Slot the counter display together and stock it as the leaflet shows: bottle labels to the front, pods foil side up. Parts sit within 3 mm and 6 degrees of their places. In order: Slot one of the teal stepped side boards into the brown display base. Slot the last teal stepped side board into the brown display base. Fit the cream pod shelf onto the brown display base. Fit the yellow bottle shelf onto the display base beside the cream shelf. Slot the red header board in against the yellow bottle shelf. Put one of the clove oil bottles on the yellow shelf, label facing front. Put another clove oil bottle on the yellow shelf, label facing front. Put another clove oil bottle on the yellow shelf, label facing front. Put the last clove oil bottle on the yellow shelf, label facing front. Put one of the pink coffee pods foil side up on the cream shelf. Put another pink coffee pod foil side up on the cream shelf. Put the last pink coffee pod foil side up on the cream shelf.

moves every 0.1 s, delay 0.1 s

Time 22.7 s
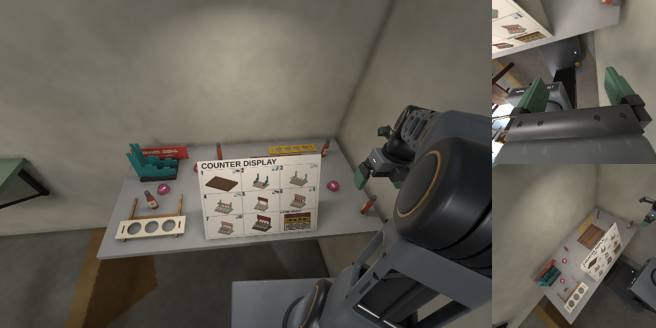C547 R588620338500600499600500502094e546541271

hold
R500497500
R500490500e500491500
R500482500e500482500
R500477500e500478500
R500475500e499479499
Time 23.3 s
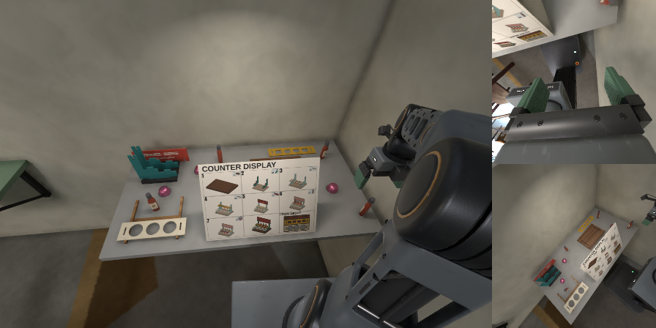C547 R588619338500600499600500502094e546542271

R500477500e500479499
R500481500e501479501
R500489500e502482502
hold
hold
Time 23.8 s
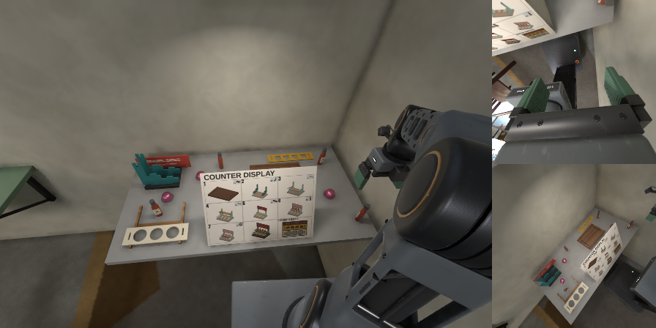C547 R588620338500600499600500502094e546541271

hold
hold
hold
B500500502
B501500507
B502500517
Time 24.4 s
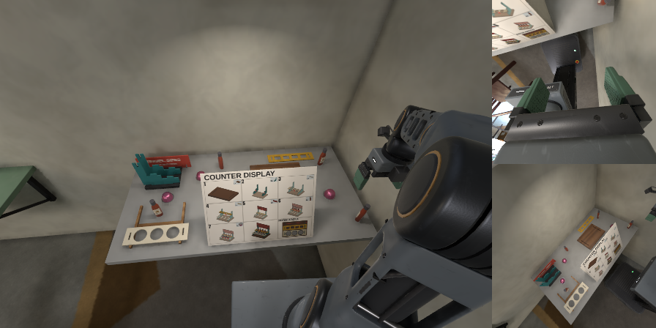C547 R588620338500600499600500502094e546541271

B504500527
B505500536
R499500501 B506500544
B507500552
B509500559
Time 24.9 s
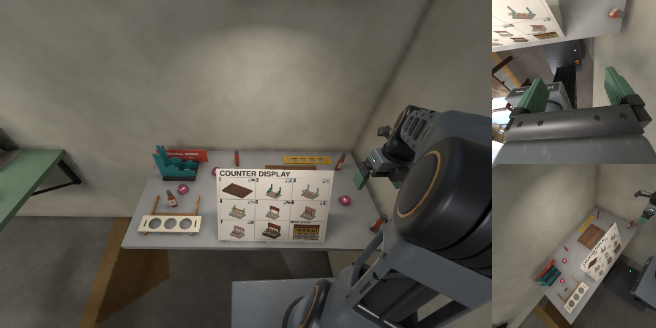C547 R588620338500600499600500502094e547541271

B510501565
B510501571
B510501575
B511501578
B512501581
